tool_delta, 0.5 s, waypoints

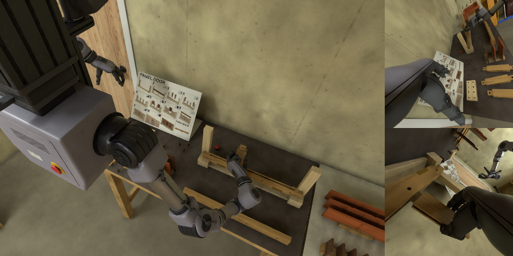R 254 965 687, 44 1 90, -90 2 44, 36, tips 15 22 124, 23 73 125, 5 72 125, -12 43 56, -28 40 51. L -388 767 977, -1 100 0, -100 -1 -5, 96, tips 15 12 123, 26 -105 124, 5 -106 125, -16 -106 122, -40 -102 103. Base. Camera 1141, 2 74 67, 100 -2 0

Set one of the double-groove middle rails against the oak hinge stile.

R511501501500500500485t504536486i498480495m500480493r500500500l500500500 L500500500 B500500500
